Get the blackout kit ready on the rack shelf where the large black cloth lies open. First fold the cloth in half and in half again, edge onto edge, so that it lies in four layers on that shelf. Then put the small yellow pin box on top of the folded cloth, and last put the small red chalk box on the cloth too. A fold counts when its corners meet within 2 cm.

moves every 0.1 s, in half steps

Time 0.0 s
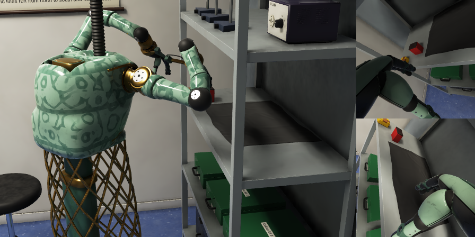C521 R518620644500600499558500581081t513490603i518589604m503590605e514609581 L481620697500600500442500419081t513510603i518411604m503411605e418562703

R496500499 L496500499
R496504499 L496504499
R496516499e500518500 L496518499e504520499
R496532499e500536500 L496534499e504538499
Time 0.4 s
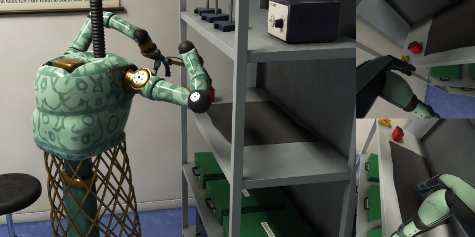C521 R518623644500600499558501581081t513490603i518589604m503590605e514611581 L481623697500600500442500419081t513510603i518411604m503411605e418563703

R496546499e498546500 L498546500e506546499
R498550502e497548497 L498550500e508546502
R498546500e497544497 L496546499e506544501
R496542499e498542498 L496542501e504542499
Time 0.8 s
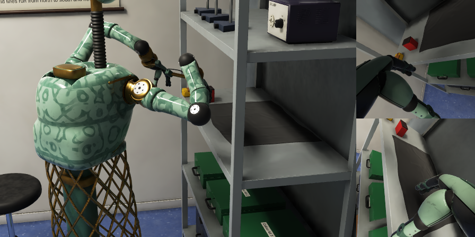C521 R518634644500600499558501581081t513490603i518589604m503590605e514621581 L481633697500600500442500419081t513510603i518411604m503411605e418573703

R494538499e500542500 L496540499e502542498
R496534499e502540502 L496536499e502542498
R496526499e505532505 L496526499e500538498
R496512499 L496512499e500522498
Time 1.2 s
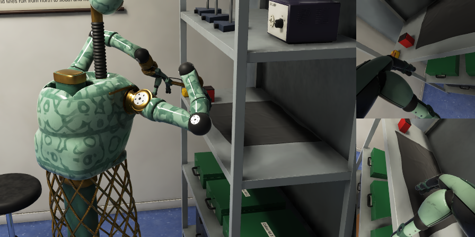C521 R518641644500600499558501581081t513490603i518589604m503590605e514629581 L481640697500600500442500419081t513510603i518411604m503411605e418582703

hold
hold
hold
hold
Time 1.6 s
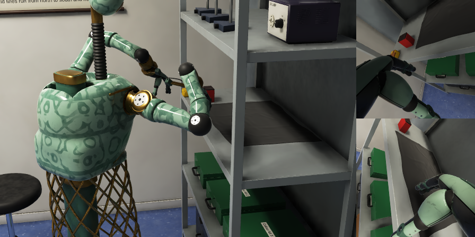C521 R517641644500600499558501581081t513490603i518589604m503590605e514629581 L481640697500600500442500419081t513510603i518411604m503411605e418582703

R531512497500516500500t500504501i500496501m500496500 L475502538500488500500
R563526493500532500500t500506501m500498500 L453500574500478500500
R574530492500536500500t500520504i500488503m500493501 L442500586500474500500
R574528492500538498500t500506500i500495500m500494500 L442500588500472500500
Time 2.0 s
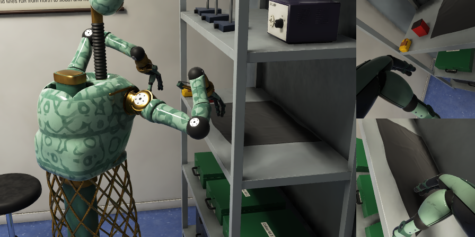C521 R531646642499600499574501567070t513501606i518581606m503585606e513632580 L472640712500600499455499411081t513510603i518411604m503411605e410583708

R576528488500538498500m500490500 L442500586502472500500
R577530486500538498500t500500498i500497498 L445500584502472500500
R576530488500538498500t500503500i500498500m500499500 L445500584502474500500
R576530490501538496500t500515500i500490500m500495499 L444500586502474500500
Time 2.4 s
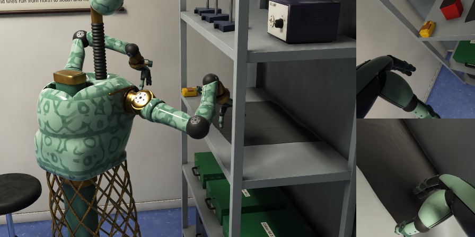C521 R548652640499600500590501544062t513503605i518577605m503578605e513631580 L461640731500600499474499404081t513510603i518411604m503411605e399586714

R574532490501534496500t500502500i500496500m500497500 L444500588502472500500
R568534490500530498500t500501499i500497500m500493500 L442500586502472500500
R559538492500522498500t500501499i500496500m500495500 L442500586502472500500
R548538494498512498500m500495500 L446500580502474500500
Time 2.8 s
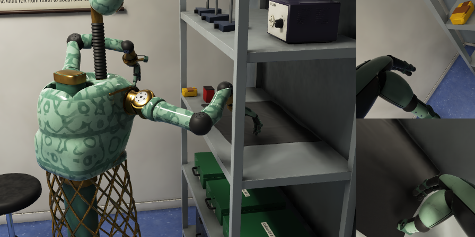C521 R562660638499600500596501526050t513509604i518570606m504571605e515629582 L449640750500600499494499400081t513510603i518411604m503411605e392589717

R528524496i500496500m500496500 L465500550502484500500
R509508496t501516498i500491499m500494499
Rt500501500i500499500m500499500
hold
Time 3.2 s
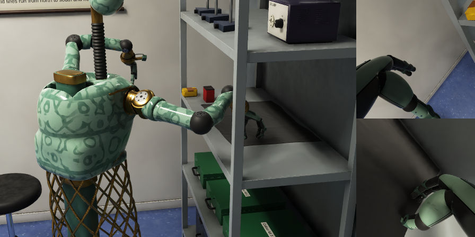C521 R565663638500600499597500525037t513516604i518565605m504567605e516629582 L447640754500600500499500400081t513510603i518411604m503411605e390590718

L496500499
hold
R493498503 L496502501
L494502501
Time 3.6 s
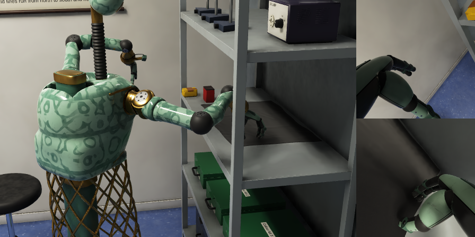C521 R565663638500600499597500525044t513511604i518567606m504568605e516629583 L446640754500600500499500400081t513510603i518411604m503411605e390590718

hold
hold
hold
R496502499
R496506499
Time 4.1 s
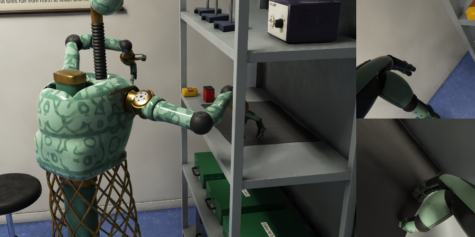C521 R565663638500600499597500525044t513511604i518567606m504568605e516629582 L446640754500600500499500400081t513510603i518411604m503411605e390591718

R496510499
R496510499
R496510499
R498510500
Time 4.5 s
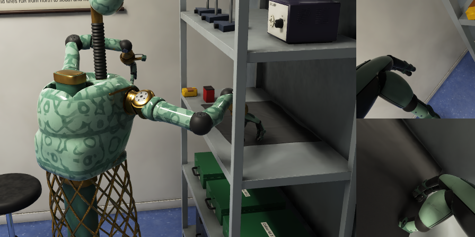C521 R564666638500600499597500525044t513511604i518567606m504568605e515629582 L446640754500600500499500400081t513510603i518411604m503411605e390591718

R498510500
R496510499
R496510499
R498500500500500500500
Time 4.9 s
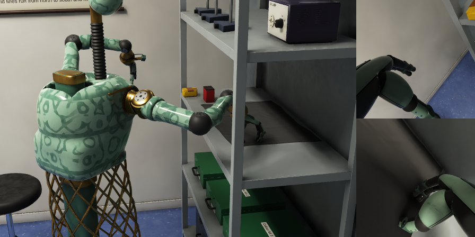C521 R564666638501600500597499525044t513511604i518568605m503568605e515629582 L446640754500600500499500400081t513510603i518411604m503411605e390591718

Rm500499500
hold
hold
hold
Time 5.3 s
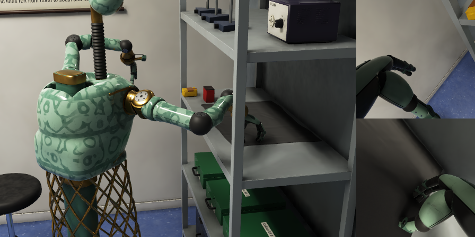C521 R565666638501600500597500525043t513511604i518567605m504567605e515629582 L446640754500600500499500400081t513510603i518411604m503411605e390591718

hold
hold
R495502495
R490502479
R485502464
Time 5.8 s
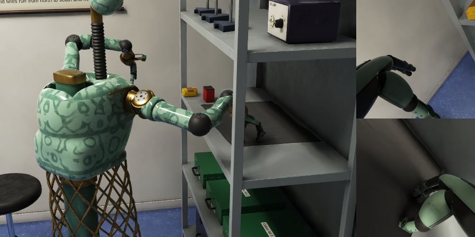C521 R564666637501600500597499526044t513511604i518568605m504567605e514631581 L446641754500600500499500400081t513510603i518411604m503411605e390591718

R483502455500502500500
R484502453m500501500
R484502453500502502500
R486502454
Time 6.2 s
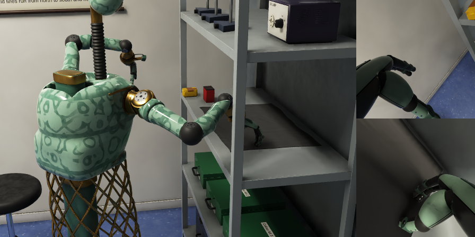C521 R561666627501600500597499524044t513511604i518568605m504568605e507636575 L446640754500600500499500400081t513510603i518411604m503411605e390590718

R485502456m500500501
R483502455
R484504453
R484504453500502500500i500500499
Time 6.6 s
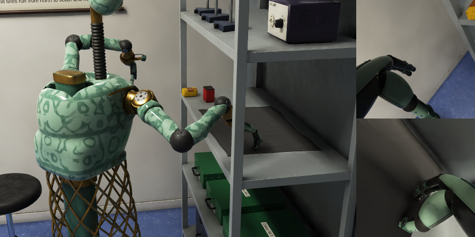C521 R558666618501600500597499524044t513511604i518568606m504568605e500640571 L446640754500600500499500400081t513510603i518411604m503411605e390591718

R484504453
R485504458498502502500m499499500
R490504471i500500501
R496500489i500500501
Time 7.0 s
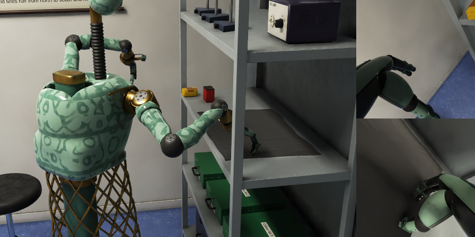C521 R555666610501600500597499523044t513511604i518568605m503568605e494642568 L446640754500600500499500400081t513510603i518411604m503411605e390591718

R495482505
R492462517
R483454539m501500500
R473458566500502500500t500501500i500499500m501499500
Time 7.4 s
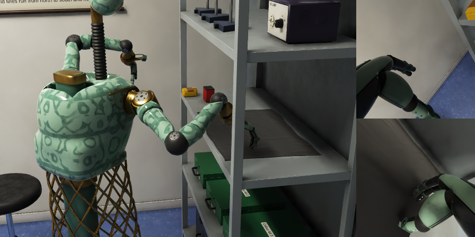C521 R554660614500600500597500523044t513511604i518568606m503567605e498639569 L447640754500600500499500400081t513510603i518411604m503411605e390591718

R467468583500506500500
R467478593500510500500
R468488597502514500500t500505500i500496500m500498500
R468494599502518500500t500502500i500498500
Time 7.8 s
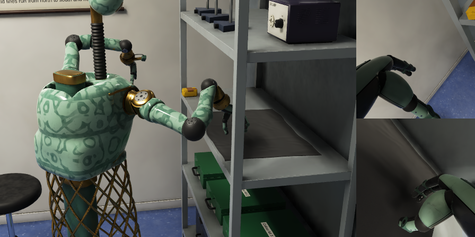C521 R548655634500600499599500516041t513513604i518566606m504566605e512630578 L446640754500600500499500400081t513510603i518411604m503411605e390591718

R468496599502520500500t500506499i500495499m500497499
R468496599502522500500t500499500i500499500m500499500
R466496599502522502500t500504500i500497500m500499500
R466496601502522500500t500498500i500501500m500501500
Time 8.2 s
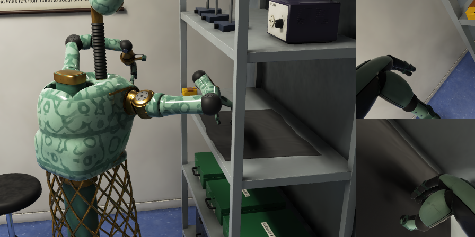C521 R541654656500600499600500500035t513516604i518563605m504564605e524617600 L446640754500600500499500400081t513510603i518411604m503411605e390590718

R468498601502520500500t500504500i500497500m500499500
R468498601502520500500t500499500i500499500m499500500e491448625
R468496599502522500500t500505500i500496500m500498500e473446623
R470494600502522500500t500501500i500499500m500497500e457456620
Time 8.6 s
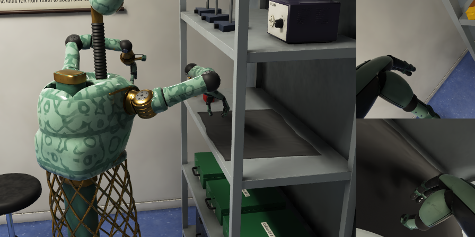C521 R535654679500600499599500483032t513517604i518561605m503564605e524606628 L446640754500600500499500400081t513510603i518411604m503411605e390590718

R470496600504520501500t500504500i500497500m500498500e450478616
R470496600504520501500t500510498i500492498m500496499
R471502594502518500500t500501500i500498500m500499500
R472512588502514500500t500497501i500503501m500499501
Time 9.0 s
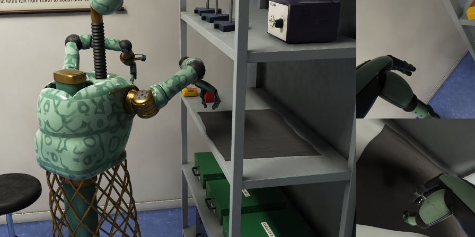C521 R528654701500600498595500468021t513524603i518555604m503560605e511604652 L446640754500600500499500400081t513510603i518411604m503411605e390590718

R477524577504510499500i500505501m500500501
R480532561
R491524533
hold
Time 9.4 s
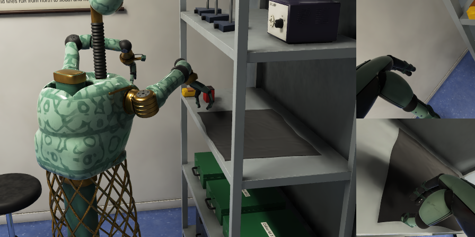C521 R524660715500600499593500464028t513519605i518560605m503560606e499612666 L446641755500600500499500400081t513510603i518411604m503411605e390590718

hold
hold
hold
hold
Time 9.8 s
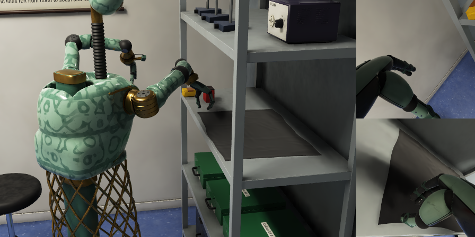C521 R525660715500600500593500464028t513519605i518560605m503560606e499612666 L446640754500600500498500400081t513510603i518411604m503411605e390590718

R493512505
R489524514
R491528512
R495528503
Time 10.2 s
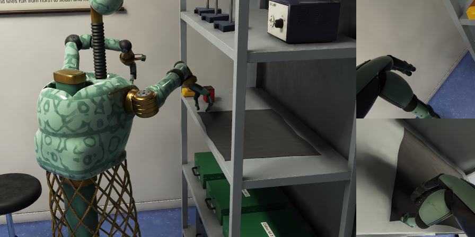C521 R523664718500600500593500464028t513519605i518560605m503560606e494617669 L446641755500600500499500400081t513510603i518411604m503411605e390590718

R497522495
R500514492t500502500i500499500m500499500
R502506490t500508498i500496499m500497499
R503502488t500505500i500497500m500496500
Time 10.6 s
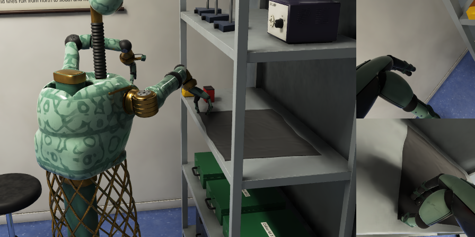C521 R523667719500600500593500464025t513521604i518558605m503559605e493619670 L446640754500600500499500400081t513510603i518411604m503411605e390590718

R505502489t500508498i500495499m500497499
R505500489t502522493i499486496m500493498
R505502489t504535482i499476490m500488495
R505500489t505532481i499477490m500487495
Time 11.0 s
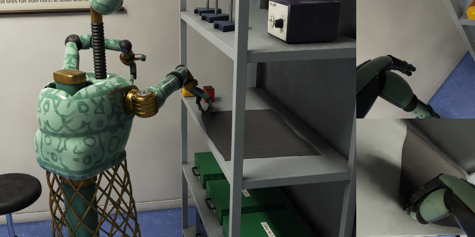C521 R524667718500600500593500464000t514538600i517548603m503551603e494619670 L446641755500600500499500400081t513510603i518411604m503411605e390590718

R505500489t504525484i499480490m501490496
R503500488m501493498
R503500488t504524484i498479489m501492497
R505498489t504525484i498478489
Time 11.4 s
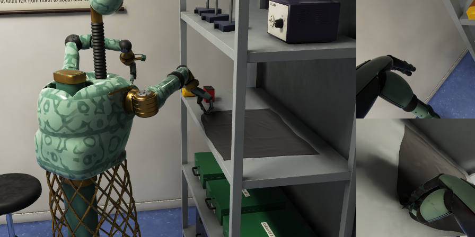C521 R526667718500600500593500464000t514540600i518548603m504547602e495619669 L446640754500600500499500400081t513510603i518411604m503411605e390590718

Rm500491496
R501498488t504526483i498477488
R500486482500502500500i498476487m500490496
R500472473500506502500t505527482
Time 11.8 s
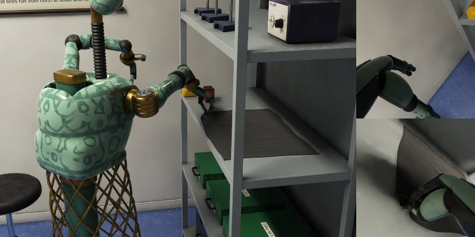C521 R526666717500600500593500464000t514540600i518548604m504547603e497617668 L446641755500600500499500400081t513510603i518411604m503411605e390590718

R502464464500512502500i498475487m500489496
R503466458498516502500m500489495
R503480468t505528481
Ri498474486
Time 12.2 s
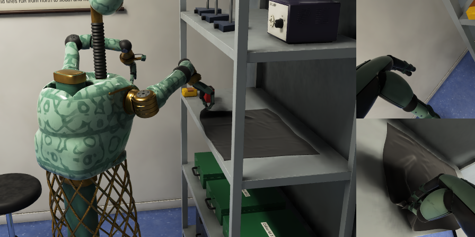C521 R527659711499600499590501456000t513540600i518548605m502545603e501612664 L446640754500600500499500400081t513510603i518411604m503411605e390590718

Rm502490495
Rt505529480i498473485
R497500493m501489494
hold
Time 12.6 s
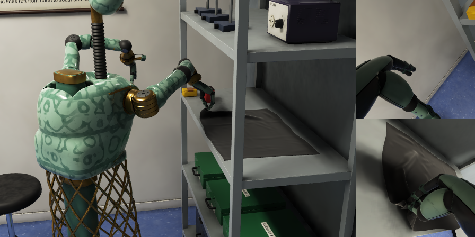C521 R527659711499600499590500456000t514541601i518548605m503545604e501612664 L446641755500600500499500400081t513510603i518411604m503411605e390590718

hold
Ri497472485
R500498492500502500500t505529479i497472484m502493496
R504484464500514500500
